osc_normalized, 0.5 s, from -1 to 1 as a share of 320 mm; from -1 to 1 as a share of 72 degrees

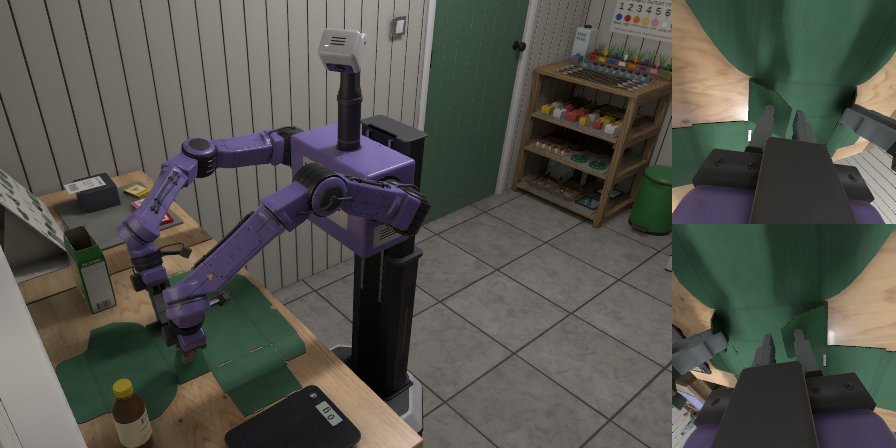R 617 17 54, 2 37 -93, -6 -93 -37, 30. L 625 155 54, -2 -37 -93, -5 -93 37, 30. Base. Camera 903 1035 904, -53 -67 -52, -79 61 1

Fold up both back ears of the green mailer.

[0.001, 0.021, -0.078, 0.000, 0.000, 0.000, 0.37, -0.001, -0.020, -0.080, 0.000, 0.000, 0.000, 0.37, 0.000, 0.000, 0.000]
